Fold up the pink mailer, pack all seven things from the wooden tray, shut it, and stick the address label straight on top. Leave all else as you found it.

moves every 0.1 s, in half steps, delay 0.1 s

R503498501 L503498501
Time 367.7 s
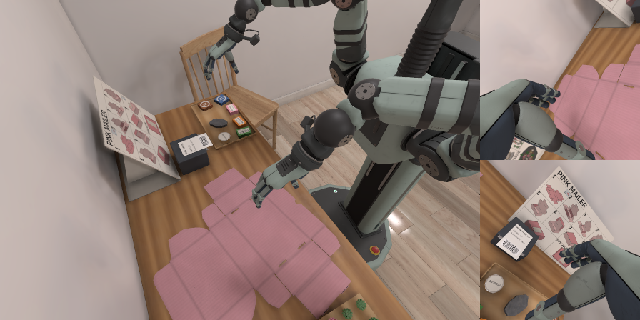C550 R479609436500600500405500470081t513490603i518589604m503589605r489590602e565549425 L515621326500600500595500530081t513510603i518411604m503411605r489410602e600554307

R503494501 L503494501
R503480501e496482501 L503480501e498482501
R503464501e496464500 L503464501e496464500
R503452501e498456501 L503452501e496456501
R503448501e499458503 L503448501e499456503
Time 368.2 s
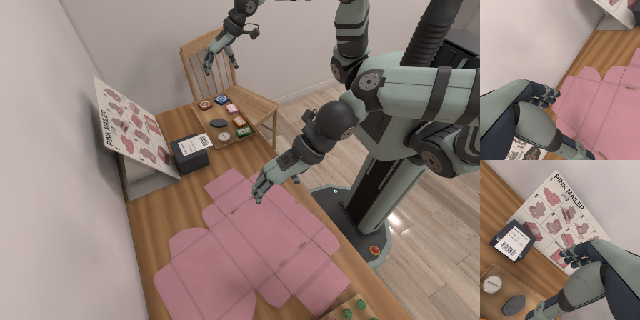C550 R479602436500600500405500470081t513490603i518589604m503589605r489590602e565542425 L515614326500600500595500530081t513510603i518411604m503411605r489410602e601548308

R503450501e499460503 L503450501e499458503
R501456502e498460501 L501456502e498460501
R501460502e496462500 L500460500e496462500
R502470499e495462498 L502470499e495464498
R502484499e494474496 L503484501e494476496
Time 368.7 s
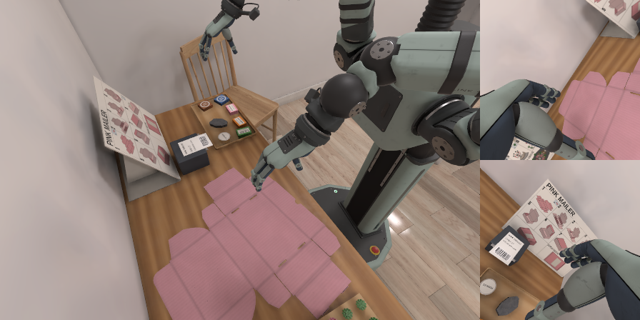C550 R479590436500600500405500470081t513490603i518589604m503589605r489590602e565531425 L515602326500600500595500530081t513510603i518411604m503411605r489410602e601537308

R503496501 L503496501
hold
hold
hold
hold
B498500509
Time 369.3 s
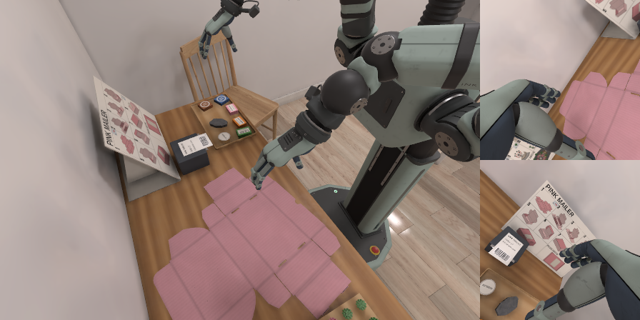C550 R479590436500600500405500470081t513490603i518589604m503589605r489590602e565530425 L515602326500600500595500530081t513510603i518411604m503411605r489410602e600536307

B494500525
B490501542
B487501555
B485501562
B485500562
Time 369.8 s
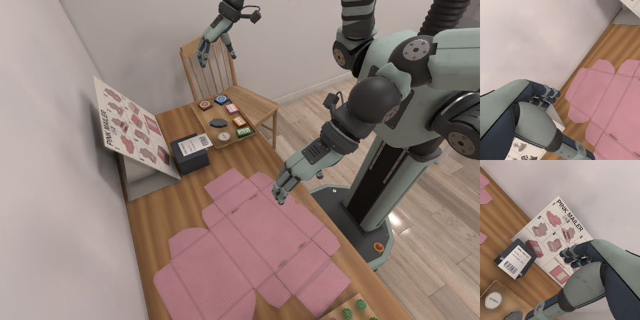C550 R480590418500600500410500457081t513490603i518589604m503589605r489590602e567530417 L531602313500600500590500543081t513510603i518411604m503411605r489410602e621536307

B487500554
B491500542
B495501524
R496502501
hold
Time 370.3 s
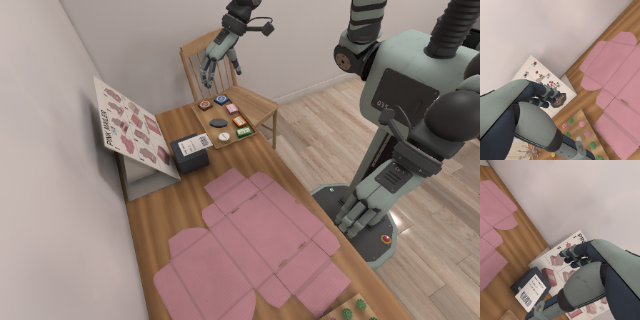C550 R484590397500600500417500444081t513490603i518589604m503589605r489590602e569530411 L551602302500600500583500556081t513510603i518411604m503411605r489410602e637536309

hold
hold
hold
hold
hold
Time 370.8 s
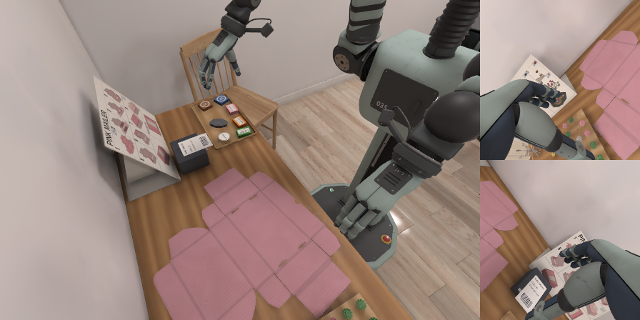C550 R484590398500600500417500444081t513490603i518589604m503589605r489590602e569530411 L550602302500600500583500556081t513510603i518411604m503411605r489410602e637536309

hold
hold
Li499500500m500510501r500506501
Li497500500m500537490r500528499
Li496500500m501549470r501552479
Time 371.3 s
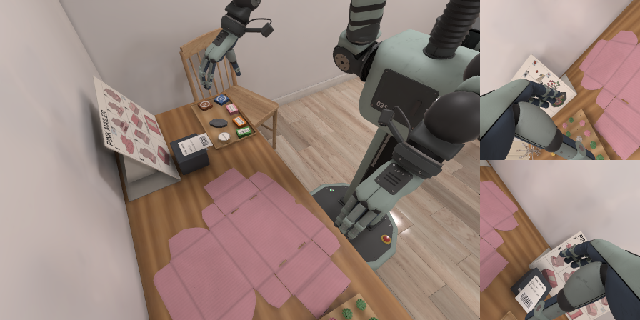C550 R484590397500600500417500444081t513490603i518589604m503589605r489590602e569530411 L550602302500600500583500556080t513510603i517411604m503425605r489419603e637536309

Li496500500m502538462r502548457
Lm502517470r500527459
Lr501506474
Lm500502494
Lm500501496r501500496
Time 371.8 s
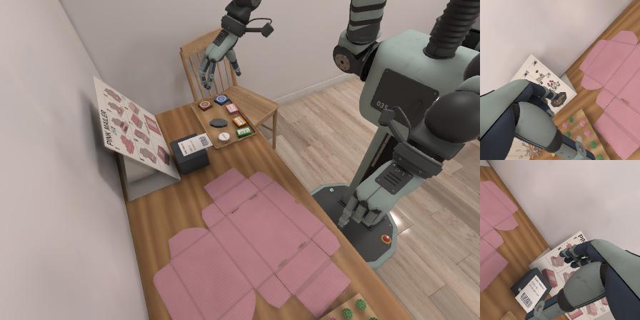C550 R484590397500600500417500444081t513490603i518589604m503589605r489590602e569530411 L550602302500600500583500556060t513510603i513412604m505463566r491467558e637536309

hold
Ri499500500m500490501r500495501
Ri497500500m500464490r500472498
Ri496500500m501451470r501448478
Ri496500500m502462462r502453460
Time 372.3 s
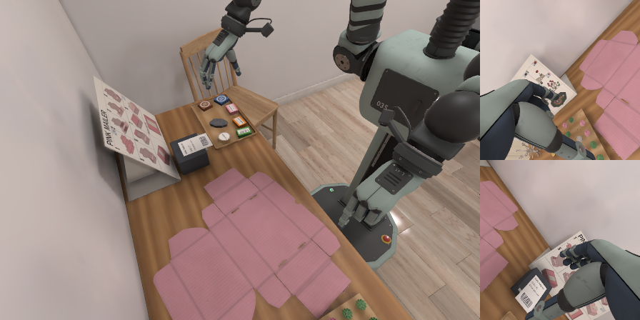C550 R484590397500600500417500444075t513490603i516589604m503565602r490572603e569530411 L550602302500600500583500556060t513511603i513412604m505464563r492467556e637536309

Rm502482470r501474458
Rr501493476
Rm500498494
Rm500500496r500500496
R499510498t500503501i500497501m500500497 L499506498t500497501i500503501
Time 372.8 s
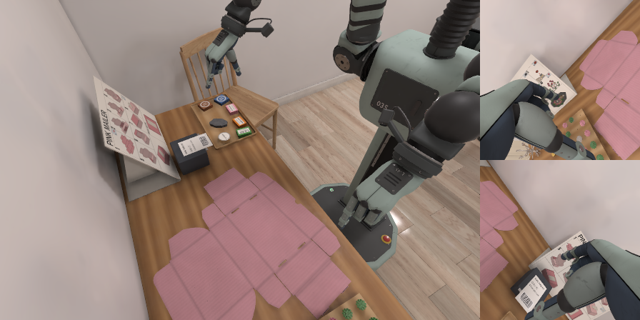C550 R484590397500600500417500444060t513489603i513588604m505536565r492533559e569530411 L550602302500600500583500556060t513511603i513412604m505464563r492467556e637536309

R493532488502498499500t500506501i500493500 L494524490t500494501i500507500
R488556475501494497500t500509500i500490496r500500499 L488546481501502497500t500491500i500510496
R481574462501492497500t500510495i500490491 L482564475503502497500t500490495i500510491
R479588459503492497500t500511490i500491488 L479576474503502497500t500489490i500509488
R481594458503490497500t500511487i500491490 L479580474503504497500t500489487i500509490
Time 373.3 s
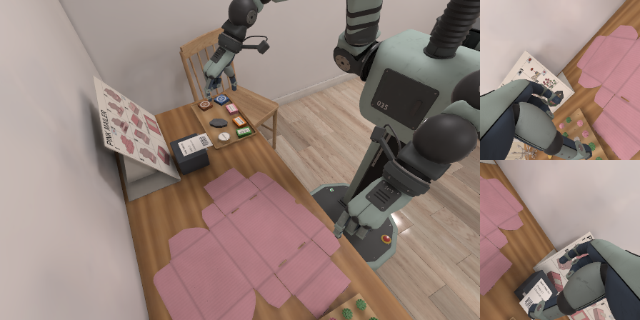C550 R480604391502600502420503441042t513501602i513574599m505537562r491534556e561535405 L547613298502600502583497555042t513499602i513426599m505464563r492467556e630541304

R484594459503490497500t500510490i500497494 L480580476t500490490i500503494
R482592460504492499500t499504495i500497498e446540483 L480580478501502497500t499496495i500503498
R479592459501492497500t500503498i500497499 L480582476502502495500t500497498i500503499
R475592458501492497500t500503500i500498500 L475578475t500497499i500503499
R474594456503490497500t501509498i501493498m500500498r500500498 L475578475501504497500t501491498i501507498m500500498r500500498
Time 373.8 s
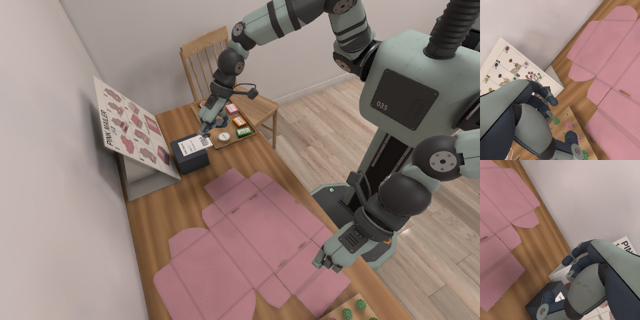C550 R474629379505600505425507434027t513512591i513566591m505537562r491534556e546547400 L541636291506600504585493553027t513488591i513434591m505464563r492467556e618552298

R476594456503490497500t500501500i500499500m499500500r500500499 L476580477503504497500t500499500i500501500m500499500r500499500
R478592455502492499500m500500501r501500500 L479582478503502497500i500499501
R481592456502492499500m500500501r500500501 L482580477501502497500m500500501e459562484
R482590460503490497500 L483574474501502497500
R483588462503492497500 L483570474503502497500
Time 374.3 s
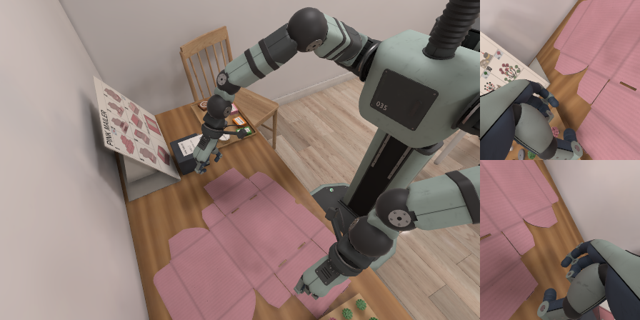C550 R467655367508599508432512428024t513514591i513565591m505536563r492534555e533567396 L534658284510599505586489550025t513486590i513435591m505463562r492466556e607566294

R485576467502494499500 L484560481
R490556476500494500500 L486544486500502500500
R497530486500496500500 L493524492500502500500
R502510495
hold
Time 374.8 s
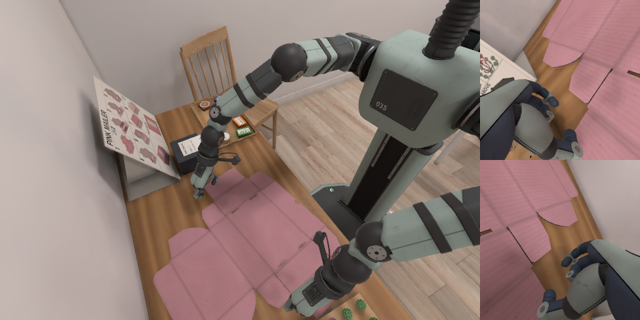C550 R464671360509599510436514425025t513513591i513565591m505537562r491534555e528580395 L531671279512599507586486549025t513486590i513435591m505463563r492466556e602575294

hold
L501500502
hold
L501498502
R503498503 L501496504
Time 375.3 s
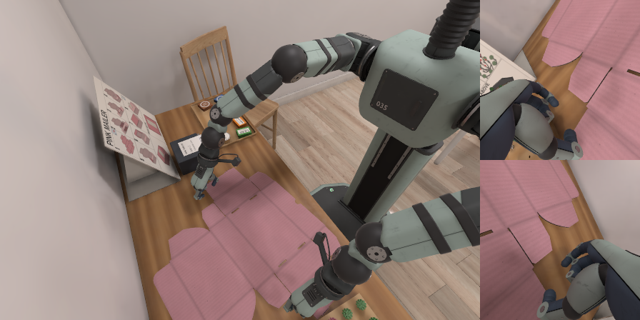C550 R464671360509599510436514425025t513513591i513565591m505537562r491534555e528580395 L531671279512599507586486549025t513486590i513435591m505463563r492466556e602575294

hold
R503496503
hold
R501498502
R501502502 L503502501
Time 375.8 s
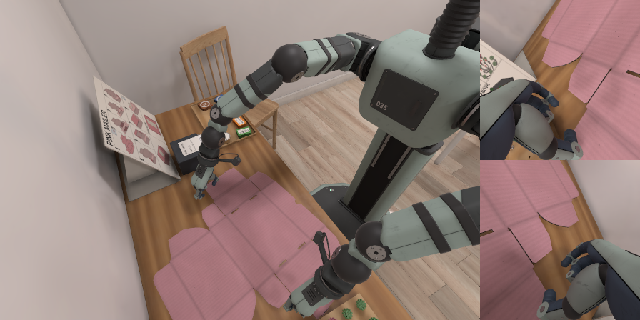C550 R464671360509599510436514425025t513513591i513565591m505537562r491534555e528579395 L531670280512599507586486549025t513486590i513435591m505463563r492466556e602575294

R507520506 L504518505
R513540510 L506534509
R513544510 L506538509
R509538507 L504532505
R513524512 L506526504
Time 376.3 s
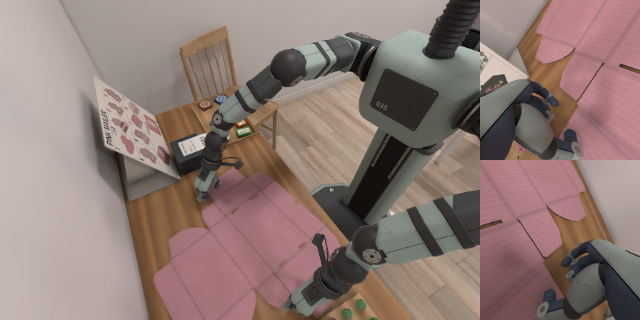C550 R466679362509599510436514425025t513513591i513565591m505537562r491534555e527584394 L531677281512599507586486549025t513487590i513435591m505463563r492466556e600579294

R518506519 L509520505
R529500529500504500500i500501501 L513512510
R537502539500506500500 L516504513
R541502544502506499500 L522502517500502500500
R544502545501506497500e517480489 L524502523501506497500
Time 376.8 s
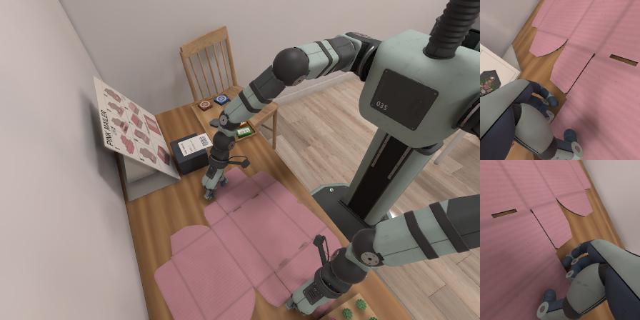C550 R473681368509599510433513427025t513513591i513566591m505537562r491534555e530578393 L534681283511599506586487549025t513487590i513435591m505463563r492466556e601580293

R544502545501508497500 L526502528501508497500
R546502546500508500500 L528502534500508500500
R544502547500508500500 L529502536500508500500
R544502547501506497500i500499501 L530502538501510497500i499500501e510498494
R544502545501506497500 L529502536501510497500
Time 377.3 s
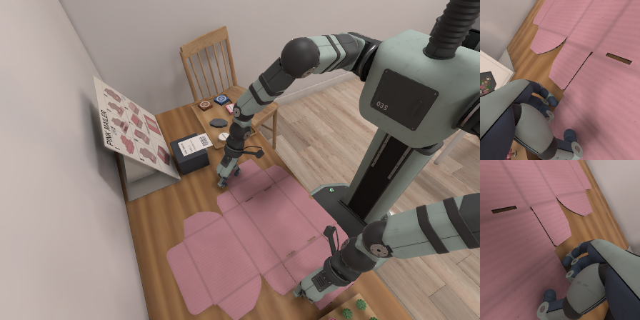C550 R484681380509599509428513431025t513513591i513566591m505537562r491534555e534573391 L540681290512599506590487542025t513487590i513434591m505463563r492466556e604577291

R545500543502508499500e499478513 L529500536502508499500i499500502
R545500543502508499500e496478517 L530500538500508500500
R545502544501506497500 L528500538499510498500
R544502545499506498500 L526502539501510497500i500501501
R541504544500508500500 L524502538501508497500
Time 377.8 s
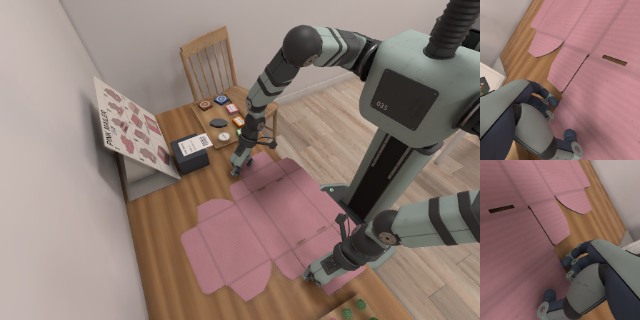C550 R496681391511599508424513436025t513513591i513566591m505537562r491534555e534567394 L547680299512599504593487535025t513487590i513434592m505463563r492466556e607574290

R540504540502506499500 L525502535499508498500
R539502538501506497500i499499501 L523500532499508498500i500501500
R522486523 L513476521502508499500
R503468503 L502448510502510499500t500502500i500500499
R487456477497504499500 L501448514501520502500t500505501i500495500
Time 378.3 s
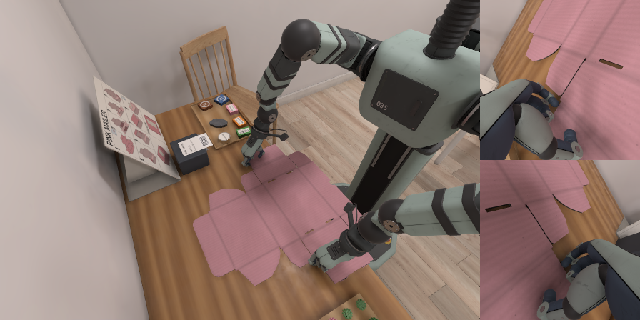C550 R503678398511599508421514440025t513513591i513565592m505537562r491534555e535563396 L551675306513599504595487527025t513487590i513435592m505463563r492466556e609569291

R478456459493506498500i500501499 L508468527501530504500t499508505i499491504
R471466449491508499500 L513486533501534504500t500510509i500492508
R468478446490510497500 L511494534501536504500t500511511i500489511e517506489
R464484441490510497500e495494510 L509496535501536504500t501511509i500489509
R461486440490510497500 L511496539501536504500t500509505i500490504
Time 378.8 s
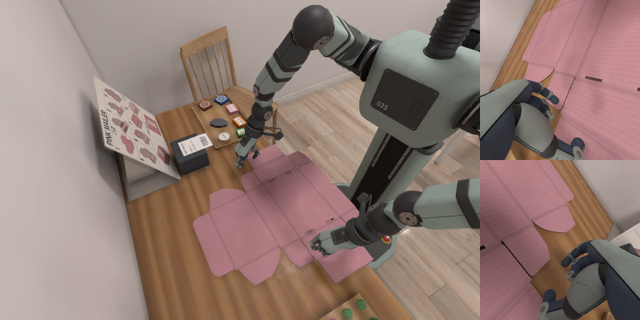C550 R496670386513599500417511445025t513513591i513566591m505537562r491534555e539558396 L553671313511599502599489499045t513500601i513421602m505463563r492466556e615568289

R464484441488512498500 L512496536501534504500t500507502i500495501
R468484442488510498500 L511496534501534504500
R468482442490510497500 L512494532501536504500
R467484444490510497500 L512494532501536504500
R467486444488510498500 L511494532502534506500
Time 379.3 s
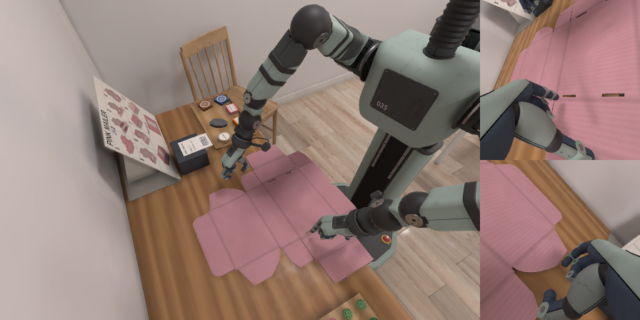C550 R486666369516598490413509452025t513513591i513566591m505537562r491534555e538560395 L556670322507600500594493466057t513508604i512413605m505463563r492466556e616568288

R468486442488510498500 L511496532501534504500
R468484440488510498500 L513496533501534504500
R467482438488510498500 L514496535501536504500
R468482440490510497500 L514498535501536504500
R467484444490510497500 L514500535501534504500
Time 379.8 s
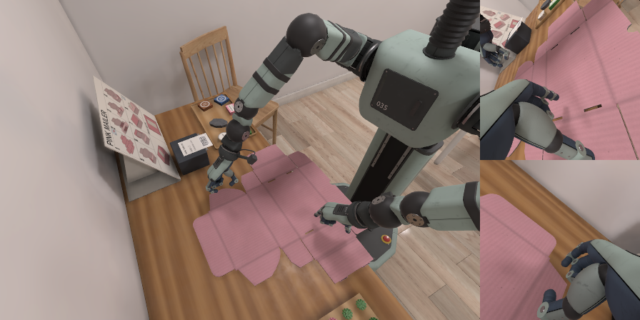C550 R477662352516596478409506460025t513513591i513566591m505537562r491534555e535564394 L559669331503600499578497438057t513508604i512413605m505463563r492466556e615568289

R469488450489510500500 L514500535501534504500
R475490454491510499500 L514498535501532504500e488508503
R482492464493508498500 L511496528501526502500
R489494477496504500500 L508496516501516502500
R496496489 L503498507501508502500
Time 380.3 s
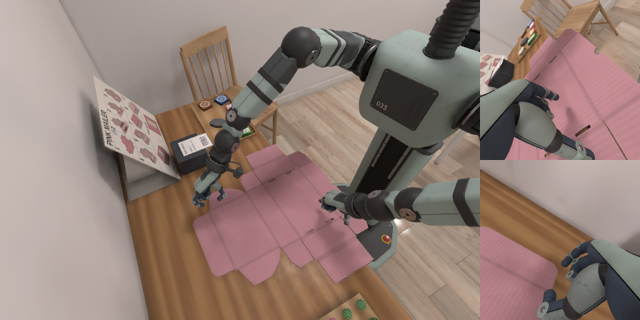C550 R469659340516594470406506467025t513513591i513566591m505537562r491534555e533570393 L562669339500600500558500418057t513508604i512413605m505463563r492466556e613568290

R501496497498500501500
hold
R501498502
hold
B500500499
B496502490
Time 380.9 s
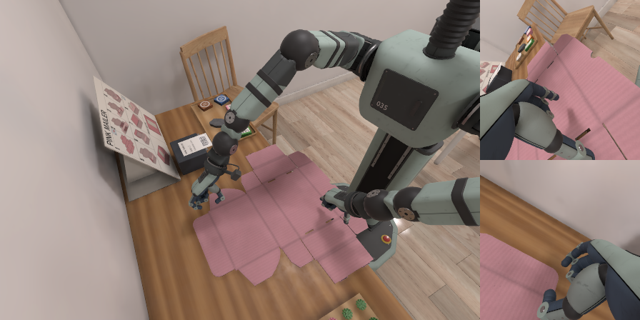C550 R469659339516594469406505468025t513513591i513566591m505537562r491534555e533571393 L562669340500600500556500417057t513508604i512413605m505463563r492466556e612568290

B489506475
B483510462
B482510461
B487507472
L500500500
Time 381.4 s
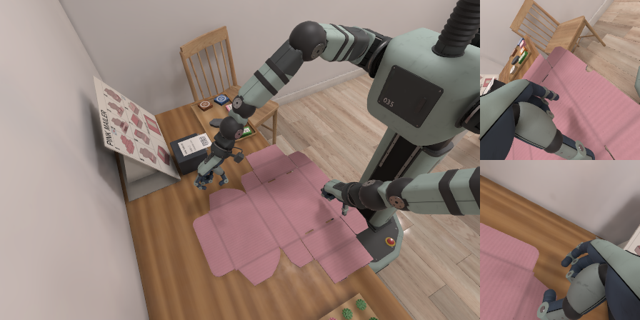C550 R472658358512594467403505478025t513513591i513566591m505537562r491534555e541570405 L565668348499600500546500411057t513508604i512413605m505463563r492466556e608568293

hold
hold
hold
hold
hold
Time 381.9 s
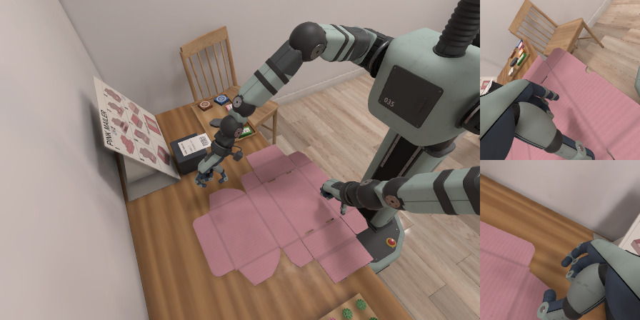C550 R470659358512594467402505478025t513513591i513566591m505537562r491534555e540570405 L564669348500600500546500411057t513508604i512413605m505463563r492466556e608568293

hold
hold
hold
hold
Rt502501500i500501501
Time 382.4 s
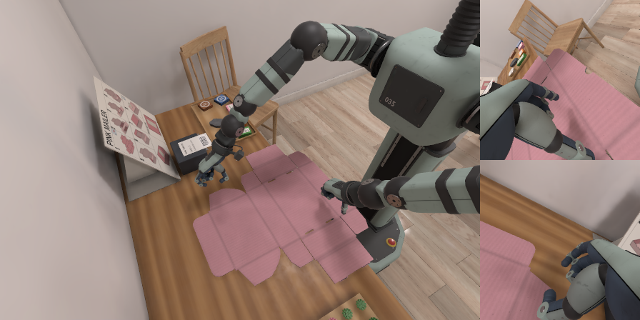C550 R471659358512594467402505478025t513513591i513566591m505537562r491534555e540571405 L564669348500600500546500411057t513508604i512413605m505463563r492466556e608568293

Rt515509503i500512504m500500510r500499503
Rt535525500i501530504m498517534r499503522
Rt542542490i504545494m498559540r497533544
Rt529553476i508538489m499586515r494578530
Rt504553469i507522489m500572493r495583504
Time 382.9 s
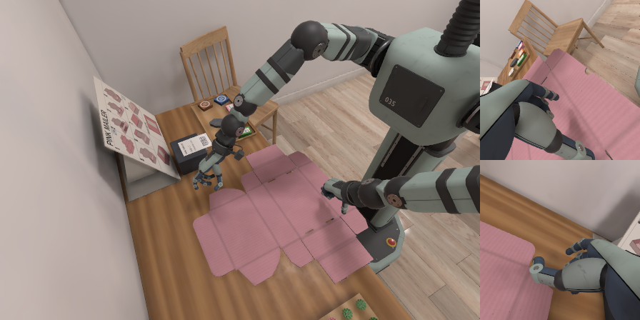C550 R471659358512594467402505478036t561560579i518613588m503604603r488584602e540571405 L564669348500600500546500411057t513508604i512413605m505463563r492466556e608568293

Rt490536477i506509493r496558482
Rt489517490i503502498r499518488
Rt493503500i501490506m501497502r500504496
Rt500498503i498470511m501478510r501488508
Rt503496504i498460507m501458508r502467511
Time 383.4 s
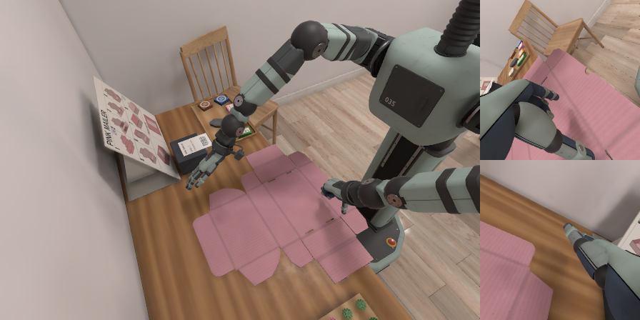C550 R471659358512594467402505478014t550585563i521605592m504617596r486617587e540571405 L564669348500600500546500411057t513508604i512413605m505463563r492466556e608568293

Rt504496503i498463497m500455499r503456507
Rt503497501r502460496
hold
Rt501499501i500497498m500496497
hold
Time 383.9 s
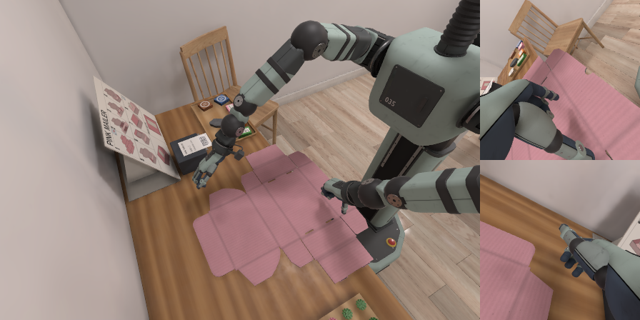C550 R471659358512594467402505478000t554581566i519568588m504571594r488566589e540571405 L564669348500600500546500411057t513508604i512413605m505463563r492466556e608568293

R499502498 L508506503
R494514491 L525524509
R492526486 L533538513
R489534483 L525538509
R486534482 L514534503
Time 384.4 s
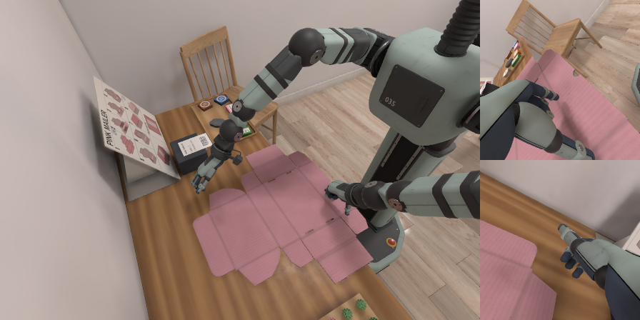C550 R469664355512594467403505478000t554581567i520568588m504571593r488566589e539577404 L569676350500600500546500411057t513508604i512413605m505463563r492466556e606573292

R489528487 L505532502
R491528493 L501526502
R496540500 L501514502
R500548506 L501504502t499500500
R510538509
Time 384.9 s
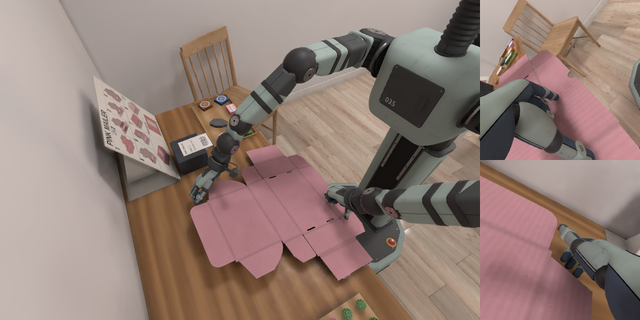C550 R466675353512594467403505478000t554581567i520568588m504571593r488566589e536588404 L569681350500600500546501411058t513509604i512413605m505463563r492466556e604577292

R521524511
R531504514 Li501499500
R532492515 L502500499t500499500
R527484513
R519484510 L499492498497500503500
